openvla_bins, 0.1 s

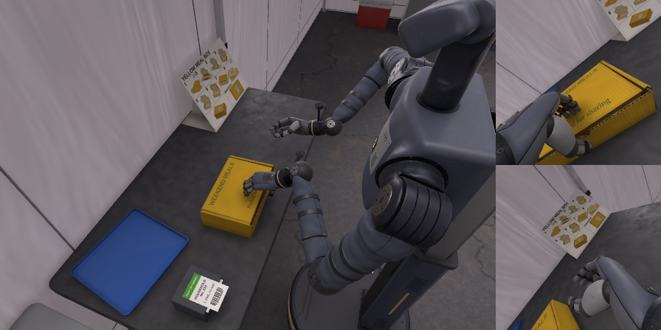R 112 -132 1269, -90 43 -3, -28 -55 78, 28, tips 15 25 125, 21 68 126, 4 68 125, -13 68 121, -28 71 109. L 42 97 1145, -16 62 77, 93 35 -10, 58, tips 15 -10 125, 21 -84 125, 4 -82 125, -13 -84 122, -28 -85 109. Base. Camera 1759, -3 -68 -73

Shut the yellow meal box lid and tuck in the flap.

128 128 128 128 128 128 77 137 130 128 128 132 128 128 131 129 128 129 129 128 128 128 128 128 128 128 128 128 152 128 128 128 128 128 128 128 127 128 128 128 128 128 128 128 128 128 128
